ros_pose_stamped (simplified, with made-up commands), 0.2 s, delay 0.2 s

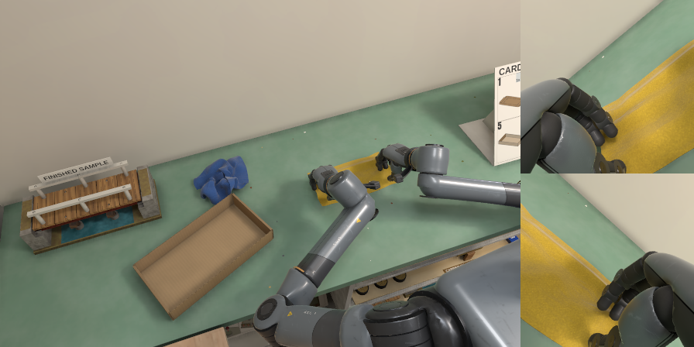R 567 -134 33, 12 0 -99, 99 0 12, 25, tips 17 26 123, 25 68 124, 6 68 124, -15 70 121. L 580 62 34, 12 -1 -99, -99 8 -12, 25, tips 17 -26 123, 25 -68 124, 6 -68 124, -15 -69 121. Camera -50 464 1027, 60 -19 -77, -38 -92 -7
right_pose: {position: {x: 0.5668, y: -0.1337, z: 0.0326}, orientation: {x: 0.705, y: 0.707, z: 0.040, w: 0.042}}
right_gripper: {position: 0.0255}
right_thumb: {thumb_x: 0.0169, thumb_y: 0.0262, thumb_z: 0.1231}
right_index: {index_x: 0.0255, index_y: 0.0684, index_z: 0.1243}
right_middle: {middle_x: 0.0056, middle_y: 0.0678, middle_z: 0.1245}
right_ring: {ring_x: -0.0146, ring_y: 0.0696, ring_z: 0.1213}
left_pose: {position: {x: 0.5802, y: 0.0618, z: 0.0336}, orientation: {x: -0.675, y: 0.735, z: -0.046, w: 0.041}}
left_gripper: {position: 0.0253}
left_thumb: {thumb_x: 0.0169, thumb_y: -0.0263, thumb_z: 0.1230}
left_index: {index_x: 0.0254, index_y: -0.0677, index_z: 0.1243}
left_middle: {middle_x: 0.0056, middle_y: -0.0685, middle_z: 0.1242}
left_ring: {ring_x: -0.0146, ring_y: -0.0693, ring_z: 0.1213}

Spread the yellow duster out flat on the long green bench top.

right_pose: {position: {x: 0.5659, y: -0.1337, z: 0.0235}, orientation: {x: 0.705, y: 0.707, z: 0.040, w: 0.042}}
right_gripper: {position: 0.0279}
right_thumb: {thumb_x: 0.0169, thumb_y: 0.0242, thumb_z: 0.1231}
right_index: {index_x: 0.0255, index_y: 0.0689, index_z: 0.1251}
right_middle: {middle_x: 0.0056, middle_y: 0.0694, middle_z: 0.1250}
right_ring: {ring_x: -0.0141, ring_y: 0.0696, ring_z: 0.1213}
left_pose: {position: {x: 0.5804, y: 0.0628, z: 0.0255}, orientation: {x: -0.675, y: 0.735, z: -0.046, w: 0.041}}
left_gripper: {position: 0.0272}
left_thumb: {thumb_x: 0.0169, thumb_y: -0.0250, thumb_z: 0.1232}
left_index: {index_x: 0.0255, index_y: -0.0680, index_z: 0.1244}
left_middle: {middle_x: 0.0056, middle_y: -0.0690, middle_z: 0.1242}
left_ring: {ring_x: -0.0150, ring_y: -0.0692, ring_z: 0.1213}
